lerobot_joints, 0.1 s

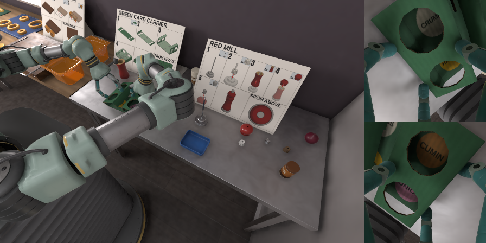R joints 88 29 -104 87 -100 70 -55, 547 -88 40, 1 30 -95, -1 -95 -30, 92, tips 0 -53 147, 46 29 147, -46 30 147. L joints 66 31 -71 85 -118 88 -69, 549 82 35, -1 -45 -89, 0 -89 45, 87, tips 0 53 147, 42 -28 146, -42 -28 146. Torso joints 328. Base. Camera 91 -525 682, 53 26 -81, 43 -90 0
{"right_j1.pos": 87.7, "right_j2.pos": 29.4, "right_j3.pos": -104.0, "right_j4.pos": 86.6, "right_j5.pos": -100.3, "right_j6.pos": 70.2, "right_j7.pos": -55.3, "right_grip.pos": 65, "right_thumb_x.pos": 0.0, "right_thumb_y.pos": -52.7, "right_thumb_z.pos": 146.6, "right_index_x.pos": 45.8, "right_index_y.pos": 29.3, "right_index_z.pos": 146.6, "right_middle_x.pos": -46.3, "right_middle_y.pos": 29.6, "right_middle_z.pos": 146.7, "left_j1.pos": 66.4, "left_j2.pos": 31.3, "left_j3.pos": -71.1, "left_j4.pos": 84.9, "left_j5.pos": -118.2, "left_j6.pos": 87.7, "left_j7.pos": -68.6, "left_grip.pos": 61, "left_thumb_x.pos": 0.0, "left_thumb_y.pos": 53.1, "left_thumb_z.pos": 146.6, "left_index_x.pos": 42.0, "left_index_y.pos": -27.8, "left_index_z.pos": 146.3, "left_middle_x.pos": -42.3, "left_middle_y.pos": -27.6, "left_middle_z.pos": 146.3, "t1.pos": 328.2, "forward.pos": 0.0, "left.pos": 0.0, "turn_left.pos": 0.0}

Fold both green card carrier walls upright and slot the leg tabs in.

{"right_j1.pos": 87.6, "right_j2.pos": 29.3, "right_j3.pos": -103.9, "right_j4.pos": 86.7, "right_j5.pos": -100.2, "right_j6.pos": 70.1, "right_j7.pos": -55.3, "right_grip.pos": 62, "right_thumb_x.pos": 0.0, "right_thumb_y.pos": -52.6, "right_thumb_z.pos": 146.6, "right_index_x.pos": 45.7, "right_index_y.pos": 25.1, "right_index_z.pos": 146.7, "right_middle_x.pos": -45.3, "right_middle_y.pos": 24.1, "right_middle_z.pos": 146.7, "left_j1.pos": 70.5, "left_j2.pos": 27.8, "left_j3.pos": -75.7, "left_j4.pos": 84.9, "left_j5.pos": -122.5, "left_j6.pos": 91.7, "left_j7.pos": -64.6, "left_grip.pos": 62, "left_thumb_x.pos": 0.0, "left_thumb_y.pos": 52.5, "left_thumb_z.pos": 146.6, "left_index_x.pos": 44.9, "left_index_y.pos": -25.7, "left_index_z.pos": 146.3, "left_middle_x.pos": -45.3, "left_middle_y.pos": -26.4, "left_middle_z.pos": 146.3, "t1.pos": 328.2, "forward.pos": 0.0, "left.pos": -0.1, "turn_left.pos": 0.0}
